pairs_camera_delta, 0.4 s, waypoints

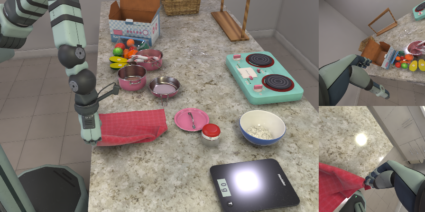R -185 96 890, -4 42 91, 11 90 -41, 0, tips 11 33 105, 16 42 105, 4 40 106, -10 38 102. L -355 -558 1183, 3 78 63, -61 51 -61, 81, tips 13 10 103, 18 -89 104, 3 -89 105, -11 -90 102. Camera 741, -3 -78 -63

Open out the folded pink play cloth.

R: position x=+2 y=+84 z=-9 rotation rx=+6.6 ry=+0.3 rz=+0.6 thumb thumb_x=+3 thumb_y=+14 thumb_z=-5 index index_x=+0 index_y=-9 index_z=-4 middle middle_x=+0 middle_y=-5 middle_z=-2 ring ring_x=+0 ring_y=+1 ring_z=+0 | L: position x=-1 y=+0 z=+0 rotation rx=+0.0 ry=+0.0 rz=-0.1
